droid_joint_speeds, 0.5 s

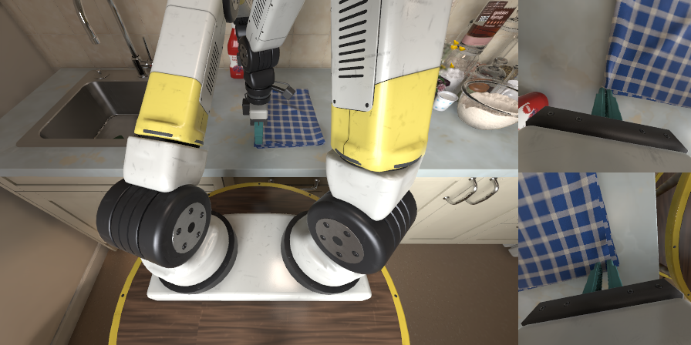R joints -41 24 -18 127 -2 34 116, 444 2 927, 0 0 -100, -100 0 0, 13. L joints -20 53 -18 66 11 63 -86, 729 25 933, 0 -9 -100, -100 0 0, 3. Head 0 52. Camera -60 0 1395, 61 0 -79, 0 -100 0

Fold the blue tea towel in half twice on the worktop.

[-0.02, -0.01, 0.00, 0.02, 0.00, -0.01, 0.01, 0.88, 0.00, 0.00, 0.00, 0.00, 0.00, 0.00, 0.00, 0.99, 0.00, 0.00]
